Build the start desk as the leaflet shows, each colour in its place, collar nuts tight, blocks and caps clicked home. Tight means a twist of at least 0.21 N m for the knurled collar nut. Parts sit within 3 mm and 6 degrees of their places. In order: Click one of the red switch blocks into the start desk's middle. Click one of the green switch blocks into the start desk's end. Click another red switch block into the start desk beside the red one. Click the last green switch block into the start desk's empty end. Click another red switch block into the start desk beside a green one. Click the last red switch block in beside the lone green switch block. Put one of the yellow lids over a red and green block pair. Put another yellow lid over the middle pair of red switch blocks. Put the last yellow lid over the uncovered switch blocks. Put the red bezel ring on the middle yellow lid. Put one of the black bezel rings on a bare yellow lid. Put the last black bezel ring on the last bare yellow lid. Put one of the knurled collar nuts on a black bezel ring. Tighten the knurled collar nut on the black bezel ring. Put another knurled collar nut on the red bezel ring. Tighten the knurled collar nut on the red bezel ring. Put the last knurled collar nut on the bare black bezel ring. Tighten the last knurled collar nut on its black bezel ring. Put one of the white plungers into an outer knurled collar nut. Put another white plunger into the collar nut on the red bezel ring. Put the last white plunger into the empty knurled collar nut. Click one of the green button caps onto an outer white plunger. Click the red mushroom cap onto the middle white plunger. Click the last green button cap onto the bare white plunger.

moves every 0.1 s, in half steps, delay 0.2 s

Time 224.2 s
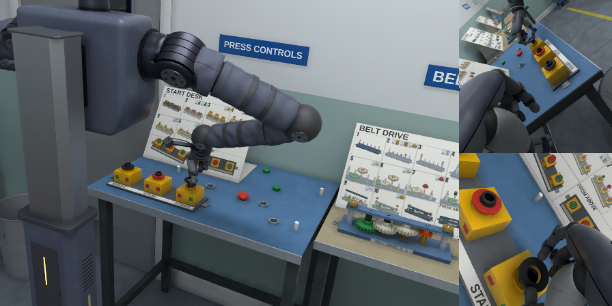C522 R483653567498600501484499599024t517520607i517573608m506545565r490542558l479541552e553577504 L369629632523596486417526549019t515477625i515430625m506457574r490459566l478461559e306567588

R500508500
R500508500
R500510500
R500510500
R500510500
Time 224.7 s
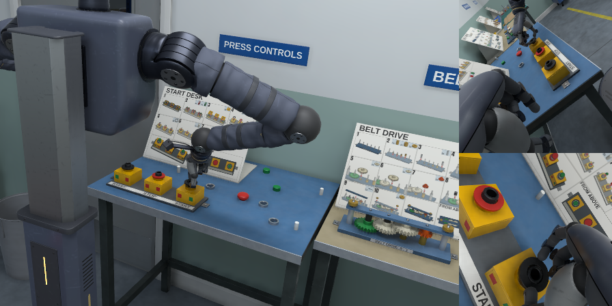C522 R483656567498600501484499599024t517520607i517573608m506545565r490542558l479541552e552578504 L369629632523596486417526549019t515477625i515430625m506457574r490459566l478461559e306567588

R500508500
hold
R498502499
hold
R500500500
Rr500501499
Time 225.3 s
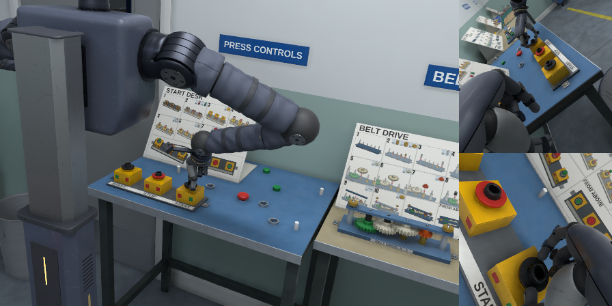C522 R482658567498600501484499599024t516520607i517573608m506545565r490542558l479541552e552579504 L369629632523596486417526549019t515477625i515430625m506457574r490459566l478461559e306567588

Rt500501500i500499500r500500499
Rt500499500i500501500r500499500
Rt499498500i500502500r500500501
Rt499496500i500504500
Ri499505500m500499502r500500502l500500502
Rt500498500m500499505l500499502
Rm500499507r500500502l501497503
Ri500500499m500500506r500500502l501498503
R500492500m500500504l500499503
